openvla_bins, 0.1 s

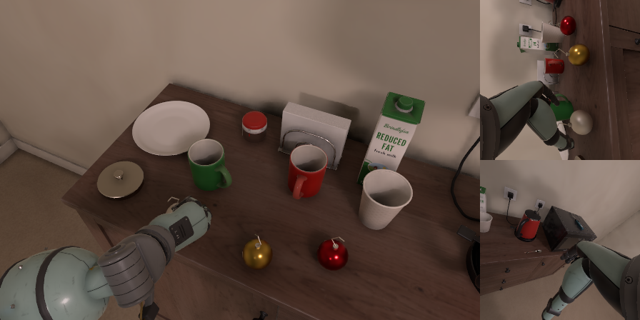R 204 271 160, 2 64 77, 95 -26 19, 96, tips 15 -12 123, 21 106 124, 4 106 125, -13 107 122. L -113 108 698, -33 -8 94, -89 37 -28, 48, tips 15 -4 125, 15 -90 125, 6 -44 74, -10 -40 66. Camera 1561, -2 -64 -77

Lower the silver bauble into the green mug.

128 128 128 128 128 128 255 128 128 128 128 128 128 128 128 128 128 128 128 128 123 123 118 126 117 128 128 128 128 128 128 128 128 128 128 128 128 128
